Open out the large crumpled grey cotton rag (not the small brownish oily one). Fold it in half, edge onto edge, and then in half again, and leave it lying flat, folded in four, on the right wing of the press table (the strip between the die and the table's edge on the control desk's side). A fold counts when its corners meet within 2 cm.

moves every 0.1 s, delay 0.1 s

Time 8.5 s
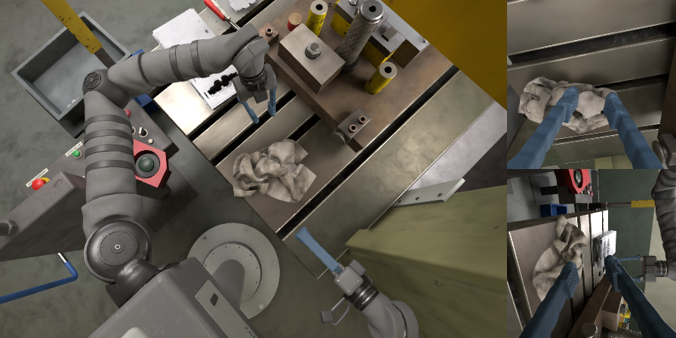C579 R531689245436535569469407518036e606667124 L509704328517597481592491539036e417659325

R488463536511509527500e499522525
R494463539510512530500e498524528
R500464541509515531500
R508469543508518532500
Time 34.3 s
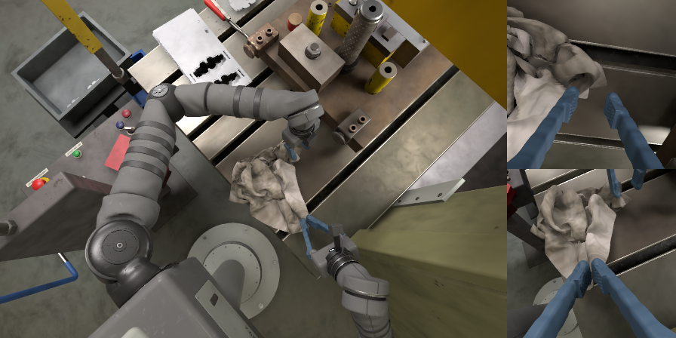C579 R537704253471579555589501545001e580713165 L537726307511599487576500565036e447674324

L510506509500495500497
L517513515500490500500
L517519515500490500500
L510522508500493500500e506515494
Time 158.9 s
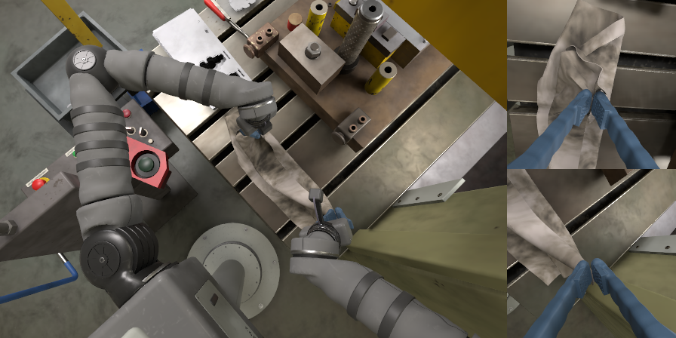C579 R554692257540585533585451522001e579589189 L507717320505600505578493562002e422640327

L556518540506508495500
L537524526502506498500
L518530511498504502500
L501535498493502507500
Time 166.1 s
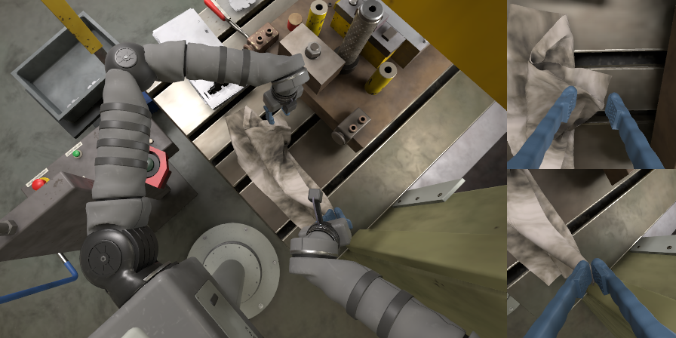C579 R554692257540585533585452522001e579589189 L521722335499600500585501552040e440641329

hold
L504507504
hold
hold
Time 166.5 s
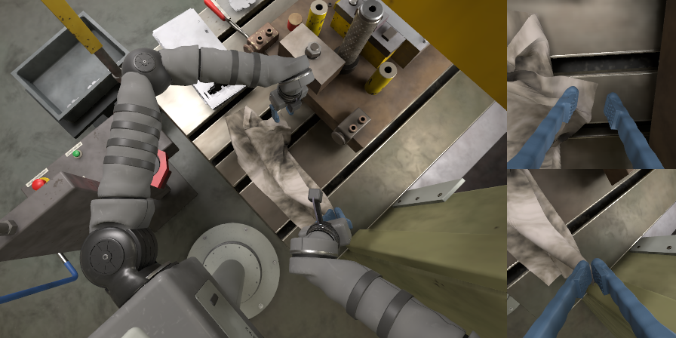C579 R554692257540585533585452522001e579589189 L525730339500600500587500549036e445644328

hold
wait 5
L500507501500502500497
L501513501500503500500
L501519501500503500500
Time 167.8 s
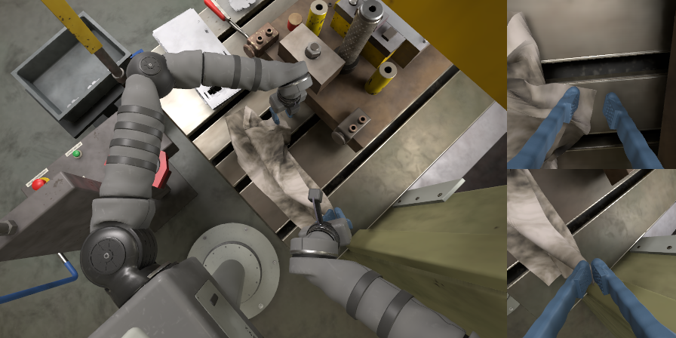C579 R554692257540585533585452522001e579589189 L526736339500600500588500547028e446648328

L501507500500501500492
L502506501
L502506502500500500491
L502506502
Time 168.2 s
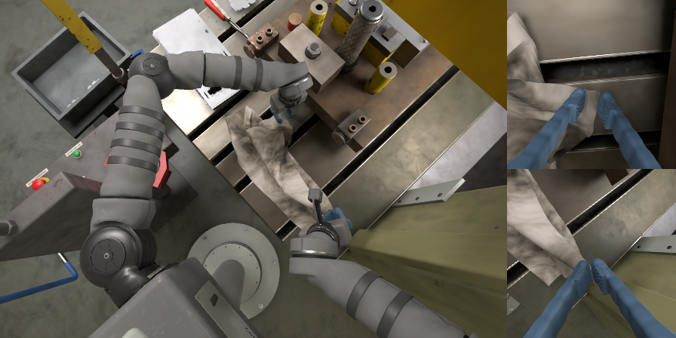C579 R554692257540585533585452522001e579589189 L526737339499600500589500546012e447648328

L502505501500500499495
L502505501
L502504501
L502504501
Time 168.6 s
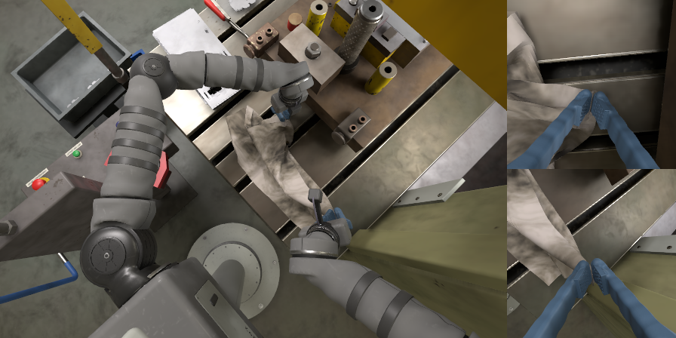C579 R554692257540585533585452522001e579589189 L527737340500600500589500546001e448648328

L501504501500500500500
hold
hold
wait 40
R501494500500500501500 L495486500502498498500
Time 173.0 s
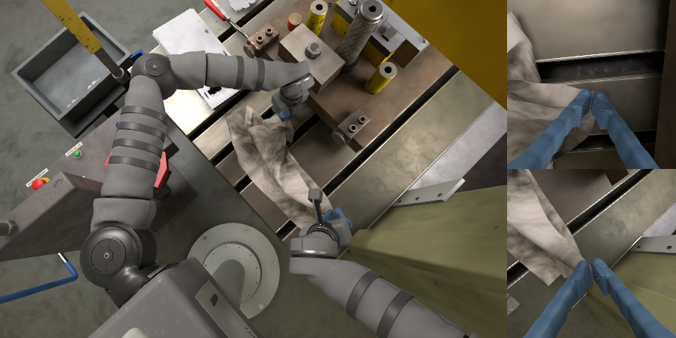C579 R554692257540585533585452522001e579589189 L527737340500600500589500546001e448649328

R502488498500500502500 L491467500503495496500
R502482497 L486449500505493495500
R501479495500500502500 L483440498504492494500
R501477495501499503500 L479439497503493494500
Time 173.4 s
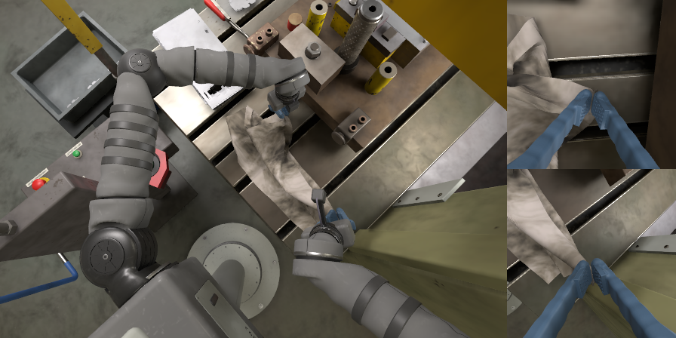C579 R554689256539586533585453522001e580588186 L525728340504600504586494550001e442645329

R501475494501499505500 L476439496502494494500
R500473493502499506500 L472439495501494494500
R500472493503499507500 L469440495501495494500
R498471492503499507500 L465441494501495493500
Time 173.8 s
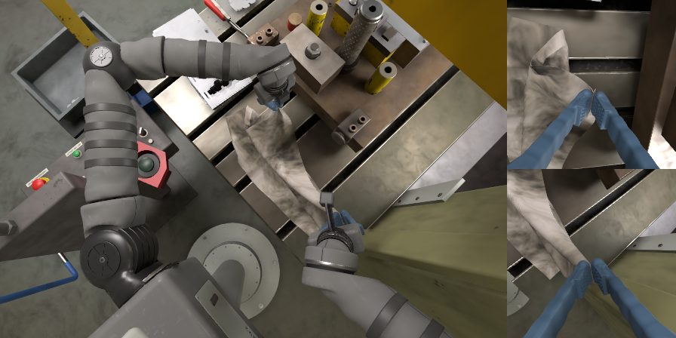C579 R555681254534587535588457522001e582586178 L517709339511599507582487556001e429638328

R498470491504499507500 L463441493501495493500
R497469490503499507500 L461441491501495493500
R496468490503499507500 L460441490501495493500
R495467489503499506500e504496465 L460441489501495493500
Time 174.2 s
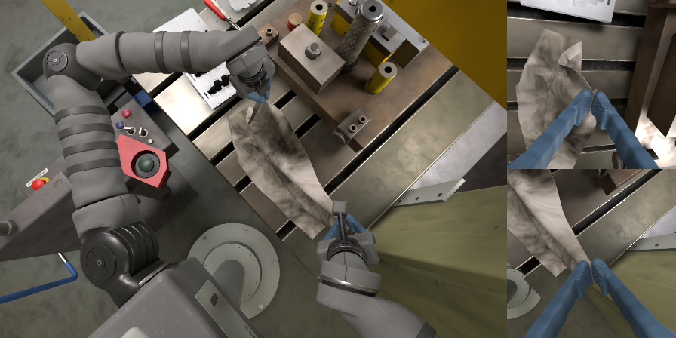C579 R554672252527588539590463521001e586585167 L506690337519598509577479560001e413634324

R495466489503498507500e504497465 L461441488500495494500
R494465488504497508500 L461440487498496494500
R493463488505496511500 L462439486496498494500
R491460487506496512500 L462438484495499494500
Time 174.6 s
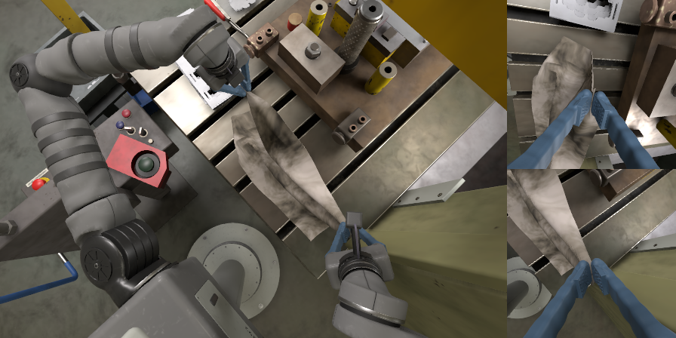C579 R552661248519588543592469522001e588585156 L494672333526596511572473564001e399634319

R489458485506495513500 L462437483494500495500
R488457484506495513500 L462437482494500495500
R487457483505495513500 L461439481493500495500
R485459482505495514500e506513465 L462443479493499495500
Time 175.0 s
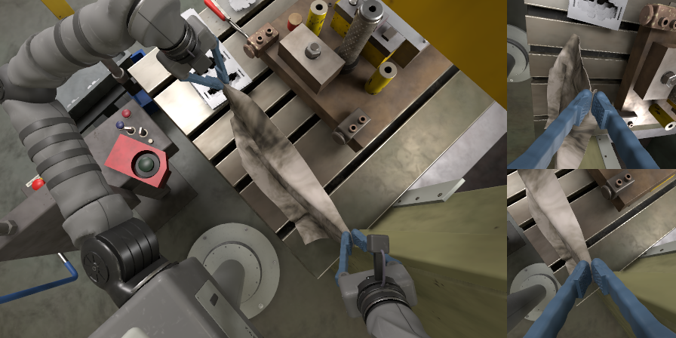C579 R549648244505587549595480525001e591589143 L482653328532595506570472565001e391634314

R484460482505495514500e505513467 L463448478493500495500
R481464481505494513500e504513470 L465454477493500495500
R480466480504494513500e504512475 L466459476493501496500
R477469478503493512500e503512478 L467465475492501497500
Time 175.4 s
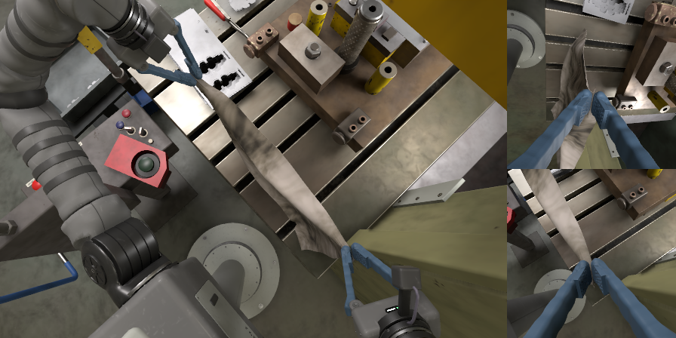C579 R544636238490584554595492530001e593593133 L470637322538593500568473568001e386634312

R477472478502493512500e502511481 L469470475492502497500
R482480483501495509500 L478479481
L487488488496501499500
hold
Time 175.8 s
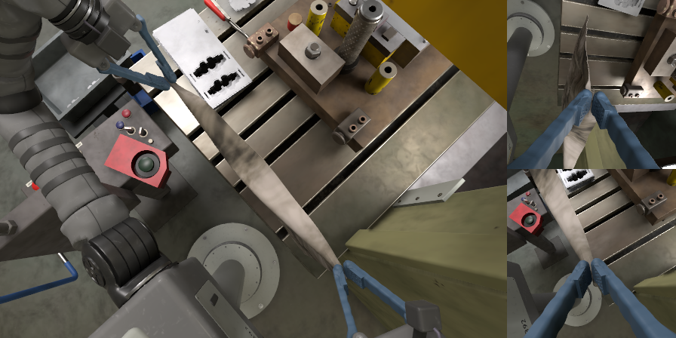C579 R537628232478580555594502535001e594596126 L461628315541591493568475569001e384634310

R499499499500499501500
hold
hold
hold
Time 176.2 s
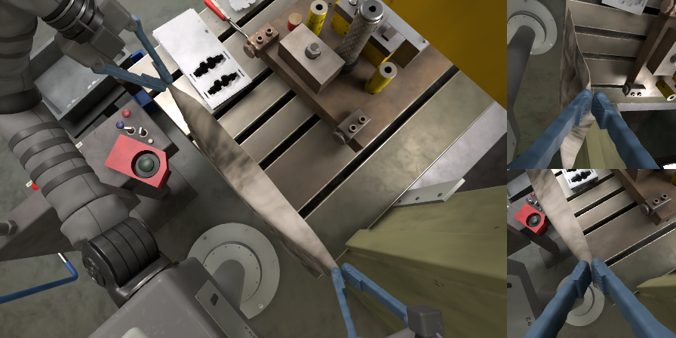C579 R537627231476580555593503536001e594596126 L460627314541591491569476569001e384634310

hold
hold
hold
hold
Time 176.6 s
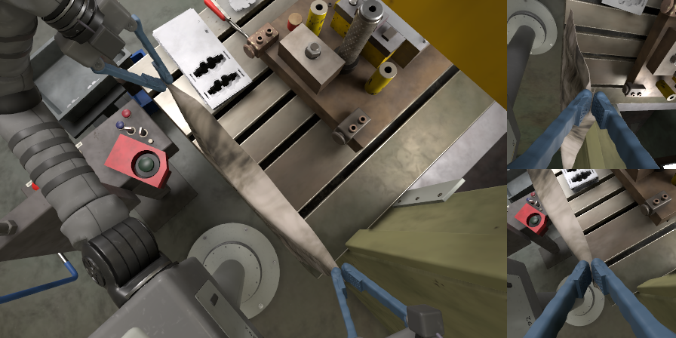C579 R537627231476580555593503536001e594596126 L460627314541591491569476569001e384634310

hold
hold
hold
hold
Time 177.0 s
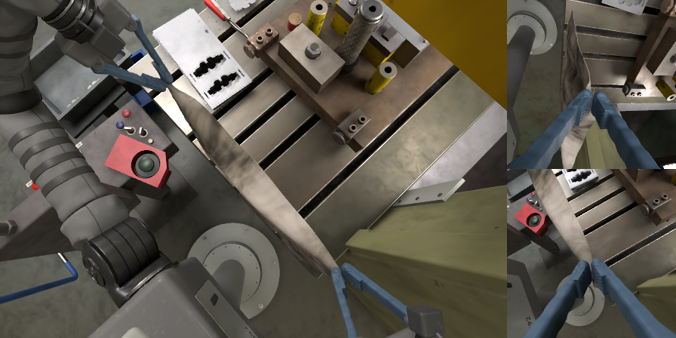C579 R537627231476580555593503536001e594596126 L460627314541591491569476569001e384634310

hold
hold
hold
hold
hold
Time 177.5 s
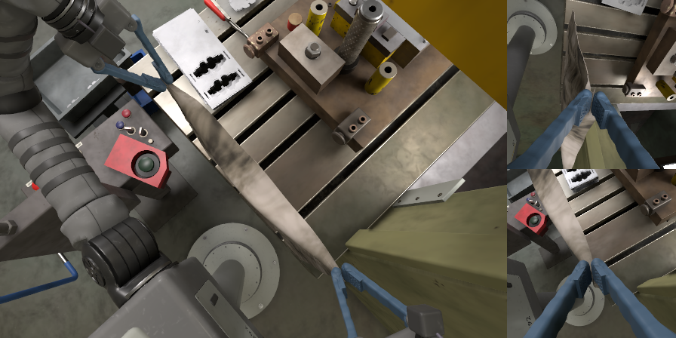C579 R537627231476580555593503536001e594596126 L460627314541591491569476569001e384634310

hold
hold
hold
hold
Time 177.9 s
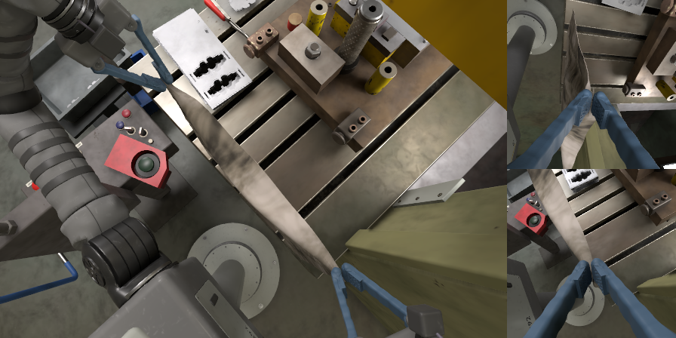C579 R537627231476580555593503536001e594596126 L460627314541591491569476569001e384634310

hold
hold
hold
hold
hold
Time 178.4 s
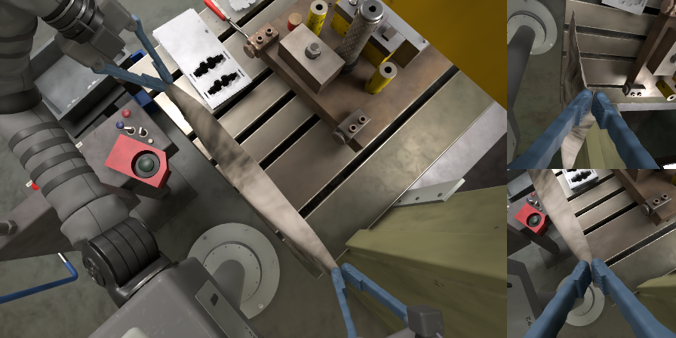C579 R537627231476580555593503536001e594596126 L460627314541591491569476569001e384634310

hold
hold
hold
hold
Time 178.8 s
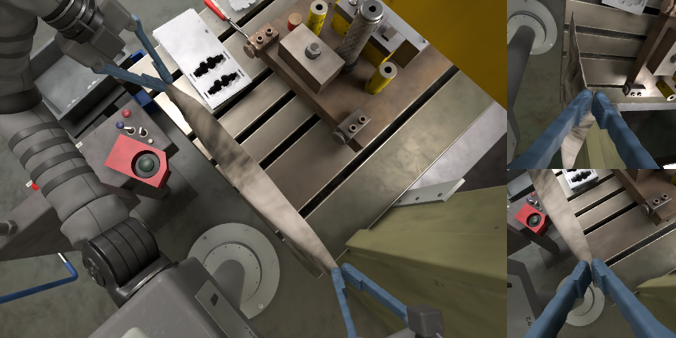C579 R537627231476580555593503536001e594596126 L460627314541591491569476569001e384634310

hold
hold
hold
hold
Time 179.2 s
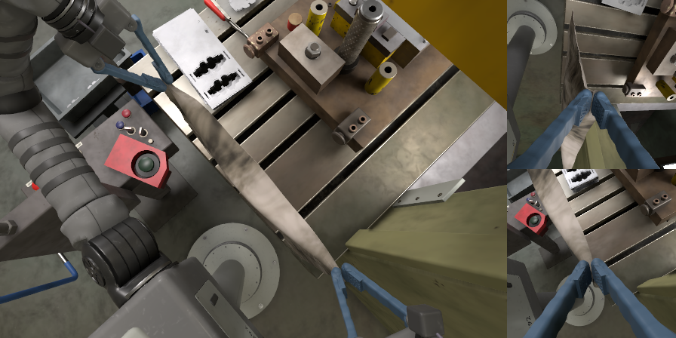C579 R537627231476580555593503536001e594596126 L460627314541591491569476569001e384634310

hold
hold
hold
hold
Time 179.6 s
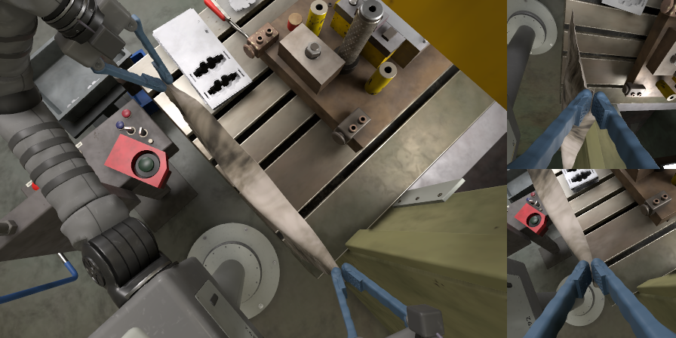C579 R537627231476580555593503536001e594596126 L460627314541591491569476569001e384634310

hold
hold
hold
hold
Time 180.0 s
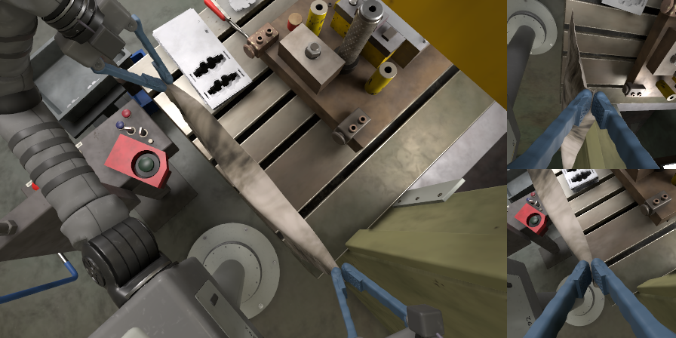C579 R537627231476580555593503536001e594596126 L460627314541591491569476569001e384634310

hold
hold
hold
hold
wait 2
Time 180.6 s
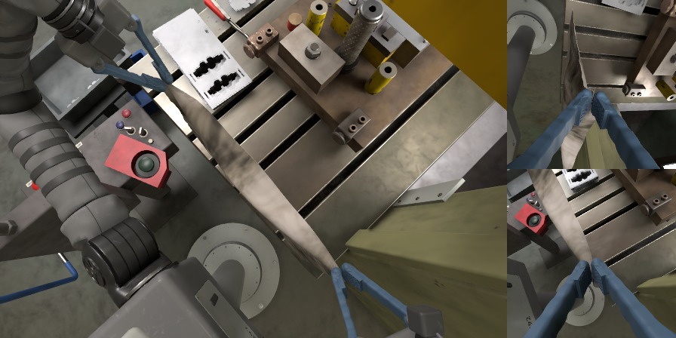C579 R537627231476580555593503536001e594596126 L460627314541591491569476569001e384634310

hold
hold
hold
hold
